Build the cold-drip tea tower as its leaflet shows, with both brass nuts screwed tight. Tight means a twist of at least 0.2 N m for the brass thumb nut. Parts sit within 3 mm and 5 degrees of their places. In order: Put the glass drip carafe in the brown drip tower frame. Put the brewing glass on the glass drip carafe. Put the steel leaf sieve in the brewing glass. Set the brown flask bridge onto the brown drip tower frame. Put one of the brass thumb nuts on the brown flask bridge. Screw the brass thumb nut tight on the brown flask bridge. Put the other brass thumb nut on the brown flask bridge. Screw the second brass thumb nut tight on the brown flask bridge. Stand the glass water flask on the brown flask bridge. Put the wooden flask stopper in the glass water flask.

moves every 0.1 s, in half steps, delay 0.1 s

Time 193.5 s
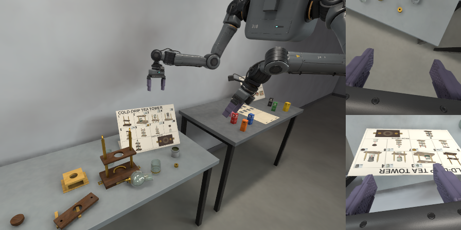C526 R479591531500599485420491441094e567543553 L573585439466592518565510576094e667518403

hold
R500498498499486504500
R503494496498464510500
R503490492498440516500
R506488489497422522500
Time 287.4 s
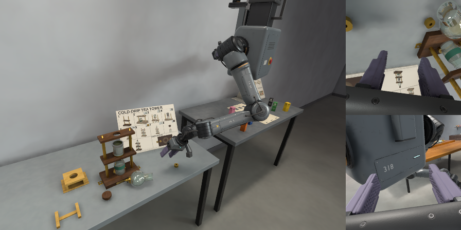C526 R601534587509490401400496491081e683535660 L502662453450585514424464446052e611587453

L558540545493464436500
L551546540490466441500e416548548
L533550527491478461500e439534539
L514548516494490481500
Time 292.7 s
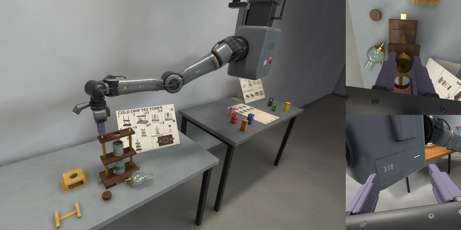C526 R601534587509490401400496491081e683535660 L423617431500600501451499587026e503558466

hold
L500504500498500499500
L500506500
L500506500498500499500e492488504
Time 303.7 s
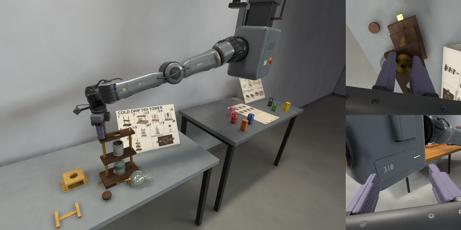C526 R601534587509490401400496491081e683535660 L423621431501600499509500600025e502543452

L497500501502512501500
L500500500499456502500
L501500498497412501500e506516500
L500502500500396500500
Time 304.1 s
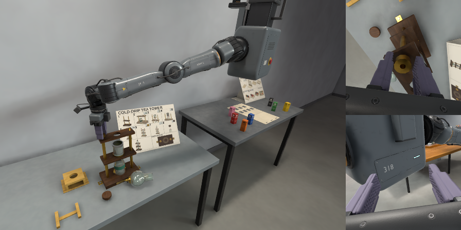C526 R601534587509490401400496491081e683535660 L423620431501600499493501600034e502543452

L502502501500392500500
L500500500498392499500
L500500500498392499500e509528505
L500500500499392502500
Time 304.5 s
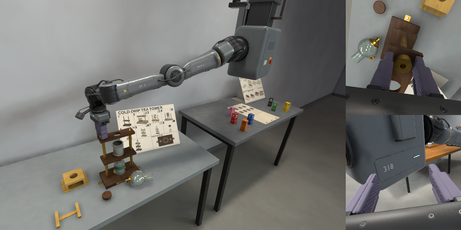C526 R601534587509490401400496491081e683535660 L423620431501600500415501553034e504549453

L502502501499392502500
L500500500500392500500
L500500500498392499500
L500500500498392499500
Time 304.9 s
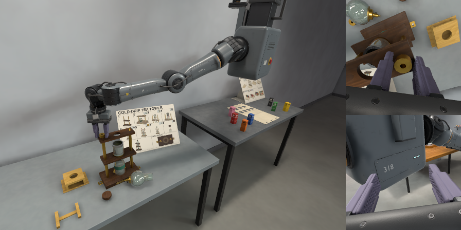C526 R601534587509490401400496491081e683535660 L423621431501600500401501483034e505554454

L500502500500392500500
L500500500500394500500
L500500500498394499500
L499500502498392499500
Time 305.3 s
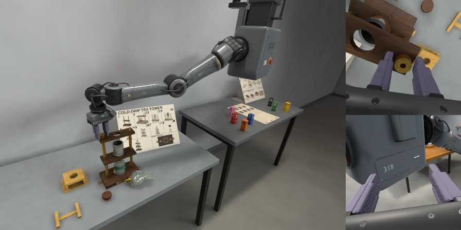C526 R601534587509490401400496491081e683535660 L423621431501600500446501416034e507561458

L499500502498392499500
L500500500497394501500
L500500500497394501500
L500502500498394499500
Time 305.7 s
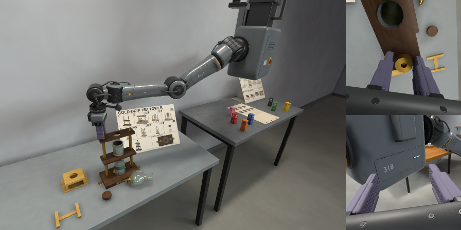C526 R601534587509490401400496491081e683535660 L423621431501600500537500407034e508564463

L500500500498394499500
L500498500500392500500
L500500500500392500500
L500500500498394499500
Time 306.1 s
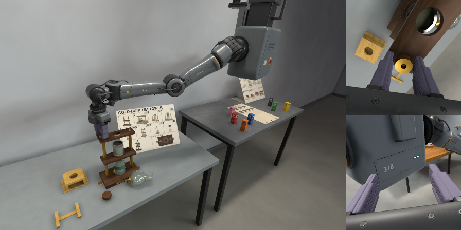C526 R601534587509490401400496491081e683535660 L423621431501600500589499455034e506562464

L500500500498394499466e477464511
L498500499497394501500
L498498499497400501500
L502500501498438499500
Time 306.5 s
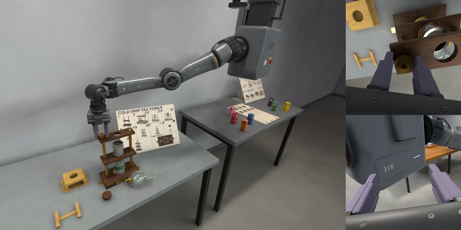C526 R601534587509490401400496491081e683535660 L423621431501600500590500543027e500553467

hold
L500500500500498500500
hold
hold
hold
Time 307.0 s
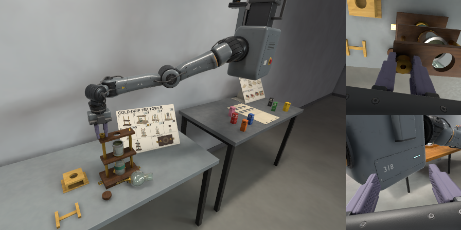C526 R601534587509490401400496491081e683535660 L423621431501600500586500551026e499552467

L501500498500548500500
L501500498500594500500
L501500498500606500500
L500500500500608500500
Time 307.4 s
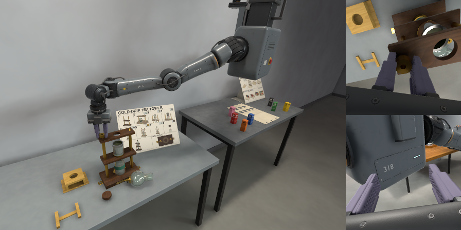C526 R601534587509490401400496491081e683535660 L423621431500600499600500499026e503557466

L500500500500610500500
L501500498500610500500
L499500497500608500500
L499500497500608500500
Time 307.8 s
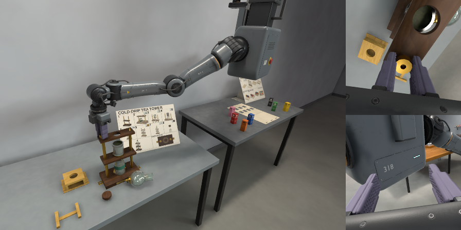C526 R601534587509490401400496491081e683535660 L423621431500600500566500425026e507563464

L499500497500610500500
L498500499500610500500
L498500499500608500500
L498500499500608500500
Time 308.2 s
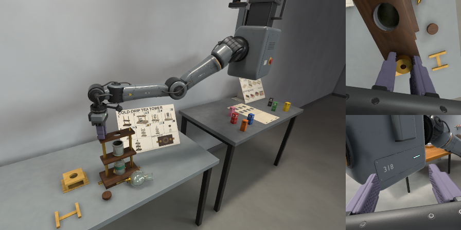C526 R601534587509490401400496491081e683535660 L423621431500600500489500401026e509565462

L498500499500610500500
L498500499500610500500
L498500499500610500500
L498500499500608500500
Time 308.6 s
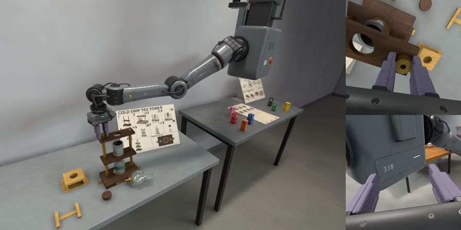C526 R601534587509490401400496491081e683535660 L423621430500600500419500441026e508562458

L497500501500608500500
L497500501500610500500
L497500501502610501500
L499500502502610501500
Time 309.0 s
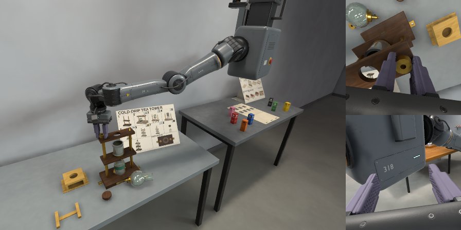C526 R601534587509490401400496491081e683535660 L423621430500600500401500510026e506555455

L499500502500608500500
L499500502500608500500
L499500502500608500500
L499500502500608500510
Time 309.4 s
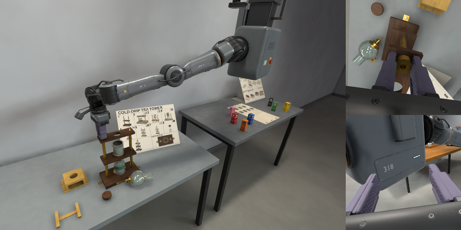C526 R601534587509490401400496491081e683535660 L423621431500600500441500581026e503547452

L499500502500608500508
L499500502500600500500
L500500500500562500500
L500500500500512500500
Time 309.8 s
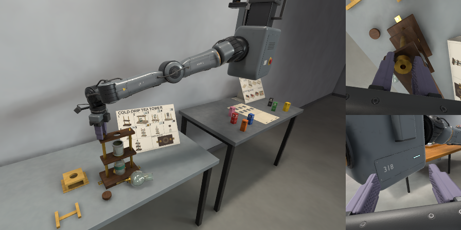C526 R601534587509490401400496491081e683535660 L423621431501600500515500599034e502543452

L500498500500456500500e504510499
L500498500500412500500
L502502501500394500500
L500502500498392499500
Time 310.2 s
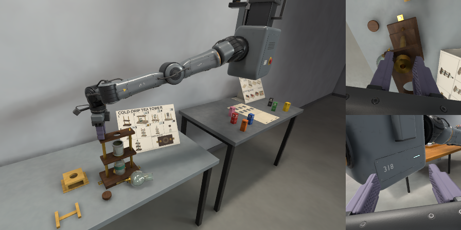C526 R601534587509490401400496491081e683535660 L423621431500600501471500596034e502544452

L500500500499392497500e507522505
L500498500500392500500
L500500500500392500500
L500502500498392499500
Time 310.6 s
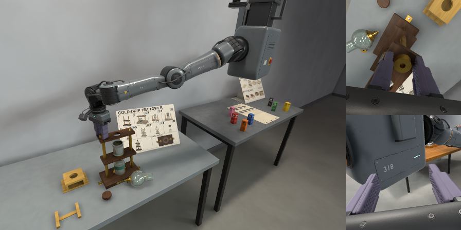C526 R601534587509490401400496491081e683535660 L423621431501600501406500533034e504550453

L500500500498392499500
L502500501500394500500
L502502501500394500500e511540521
L500502500498392499500
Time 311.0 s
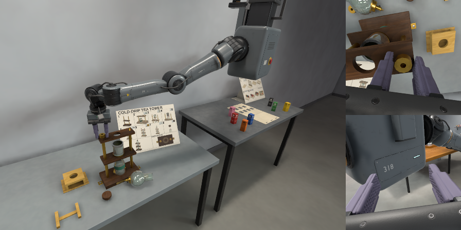C526 R601534587509490401400496491081e683535660 L423621431500600501412501453034e507558457

L499500502498392499500
L500498500498394499500
L500500500499394497500
L500500500500392500500
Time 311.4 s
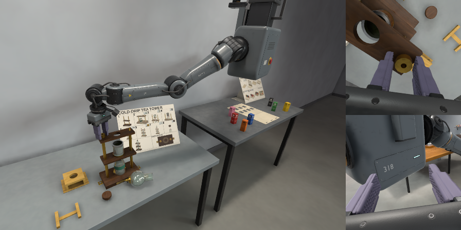C526 R601534587509490401400496491081e683535660 L423621431501600501476501403034e508563461

L498500499498392499500
L500502500498394499500
L500500500498394499500
L500500500498394499500
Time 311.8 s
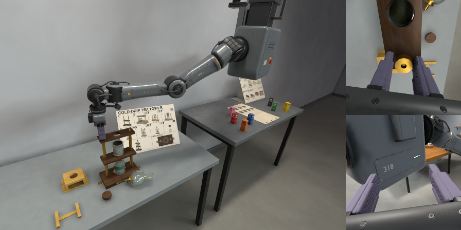C526 R601534587509490401400496491081e683535660 L423621431501600501556500417034e507563463

L500498500498394499500
L500498500498392499500
L500500500500392500500
L500500500500394500466
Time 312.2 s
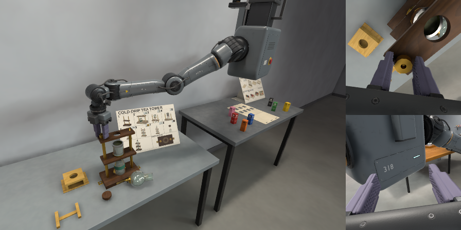C526 R601534587509490401400496491081e683535660 L423621431501600501599500486034e503559466

L500500500498394499500
L500500500498402499500
L500500500498440499500
L500500500501480498500
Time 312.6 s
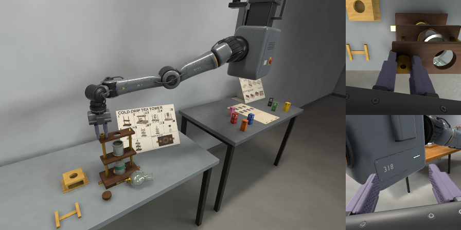C526 R601534587509490401400496491081e683535660 L423621431500600500587500549025e500553467

hold
hold
hold
hold
L500500500500546500500
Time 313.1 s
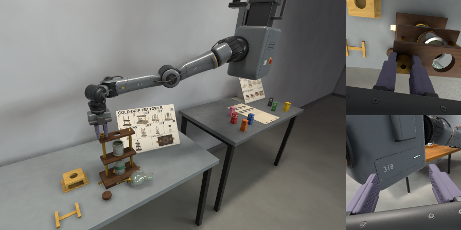C526 R601534587509490401400496491081e683535660 L423621431501600501585499552024e499551467

L500500500500592500500
L500500500500608500500
L500500500500608500500
L500500500500608500500
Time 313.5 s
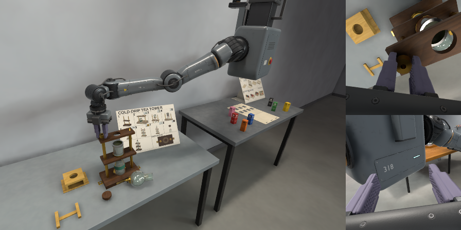C526 R601534587509490401400496491081e683535660 L423621431501600500598499479024e503559466

L500500500500608500500
L500500500500608500500
L498500499500606500500
L498500499500606500500
